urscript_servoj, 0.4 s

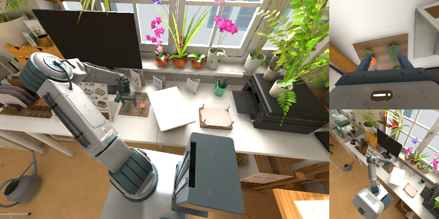R joints 27 51 -49 109 55 45 -16, 272 -441 90, 0 -3 -100, 100 -3 0, 76. Torso joints 506. Base. Head -80 53. Camera -63 76 775, 10 -60 -80, -99 -17 0
servoj([0.4767, 0.8986, -0.8589, 1.9106, 0.9654, 0.7793, -0.2845])
rq_move(80)
set_torso([0.506])
set_base([0.000, 0.000, 0.0000])
set_head([-1.4001, 0.9191])

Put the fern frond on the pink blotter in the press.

servoj([0.4963, 0.9744, -0.7897, 1.7977, 0.9600, 0.8054, -0.2886])
set_base([0.000, 0.000, 0.0003])
